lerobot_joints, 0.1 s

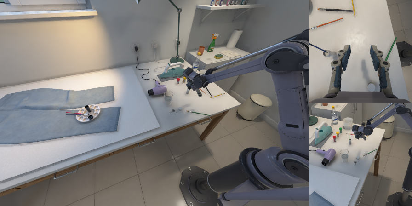R joints -9 43 135 -36 96 -70, 507 -65 876, -1 -60 -80, -97 19 -13, 48. Camera 74 452 1386, 64 -24 -73, -35 -94 0
{"j1.pos": -8.6, "j2.pos": 42.6, "j3.pos": 134.9, "j4.pos": -36.3, "j5.pos": 95.8, "j6.pos": -70.0, "grip.pos": 45}

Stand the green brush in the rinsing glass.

{"j1.pos": -4.9, "j2.pos": 37.2, "j3.pos": 138.7, "j4.pos": -28.2, "j5.pos": 94.5, "j6.pos": -67.6, "grip.pos": 45}
